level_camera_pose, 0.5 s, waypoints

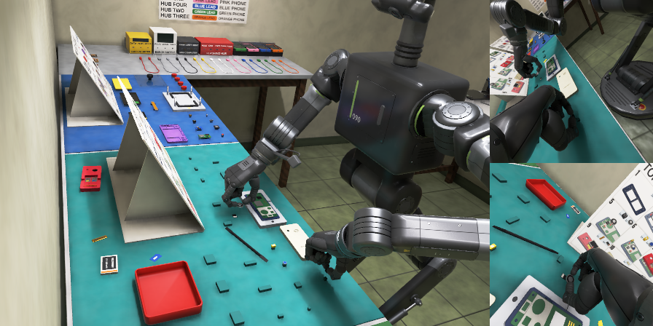R 56 607 895, 0 100 0, -89 0 -46, 6, tips 17 31 107, 18 61 108, 6 43 69, -10 41 61, -21 40 55. L 253 612 678, 0 100 0, 37 0 -93, 0, tips 17 -35 107, 19 -54 108, 6 -44 68, -10 -41 61, -21 -40 55. Base. Camera 634, 6 47 88, 99 -12 0
R514652474500600500411500454006t500500500i500500500m500500500r500500500l500500500 L563653420500600500537500407000t500500500i500500500m500500500r500500500l500500500 B500500500

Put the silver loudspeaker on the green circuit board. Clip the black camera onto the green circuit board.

R521652474500600500433500426000t500502498i500496498m500500501l501499501 Lt500497499i500502499
